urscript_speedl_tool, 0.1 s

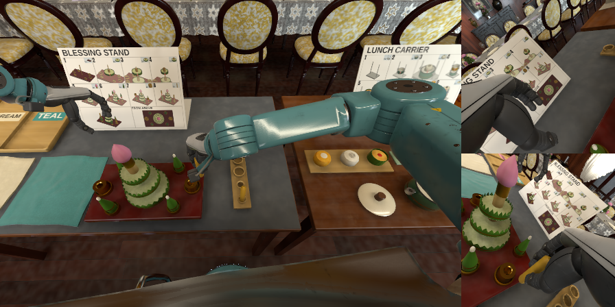R -85 452 275, -11 99 -9, -57 1 82, 7, tips 15 33 125, 21 58 125, 4 54 125. L -383 407 399, 16 99 -6, -32 0 -95, 53, tips 15 -13 124, 22 -81 125, 4 -81 125. Base. Head -8 55. Camera 609, 0 82 57, 100 0 0

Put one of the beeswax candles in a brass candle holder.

speedl(in_tool([0.057, 0.044, 0.091, 0.00, 0.00, 0.00]), a=5) # right
rq_move(255) # right
set_thumb([0.000, 0.000, 0.000]) # right
set_index([0.000, 0.000, 0.000]) # right
set_middle([0.000, 0.000, 0.000]) # right
speedl(in_tool([0.000, 0.000, 0.000, 0.00, 0.00, 0.00]), a=5) # left
rq_move(113) # left
set_thumb([0.000, 0.000, 0.000]) # left
set_index([0.000, 0.000, 0.000]) # left
set_middle([0.000, 0.000, 0.000]) # left
set_base([0.000, 0.000, 0.00])
set_head([0.00, 0.00])
